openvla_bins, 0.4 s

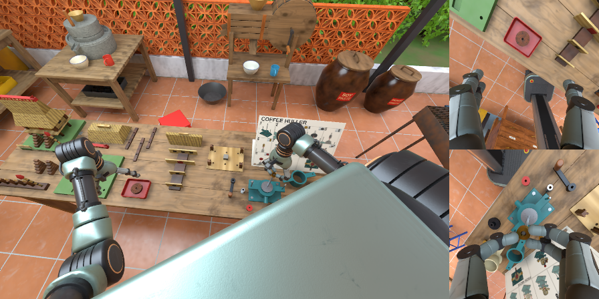R 214 109 764, -3 67 74, -64 -58 50, 11, tips 0 -17 130, 12 14 131, -12 9 131. L -429 132 709, 0 54 84, 90 -37 24, 126, tips 0 75 145, 12 -74 147, -12 -74 147. Base. Head -26 57. Camera 1680, 0 -54 -84

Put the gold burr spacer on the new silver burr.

128 132 131 128 128 128 0 128 128 128 128 128 128 128 128 128 128 128 128 128 128 128 255 128 128 128 128 128 128 128 128 128 128 128 128 128 128
